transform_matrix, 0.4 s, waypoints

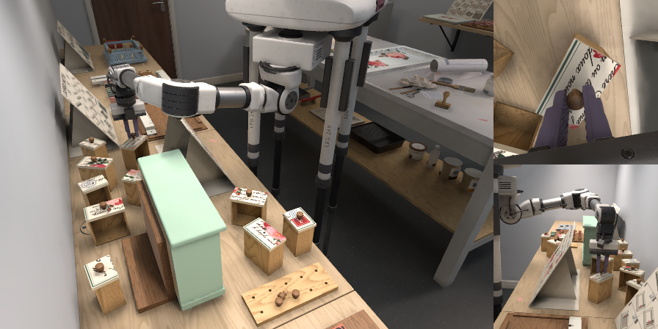R 446 -481 132, 1 0 -100, -82 58 -1, 16. Base. Camera 1205 406 718, -73 -40 -55, -48 88 0
matrix: -0.576 -0.818 0.006 0.446 -0.818 0.576 -0.002 -0.481 -0.002 -0.007 -1.000 0.132; gripper: 0.016
base: 0.000 0.000 0.000

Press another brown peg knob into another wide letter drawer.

matrix: -0.575 -0.818 0.006 0.445 -0.818 0.575 -0.002 -0.481 -0.002 -0.007 -1.000 0.130; gripper: 0.000
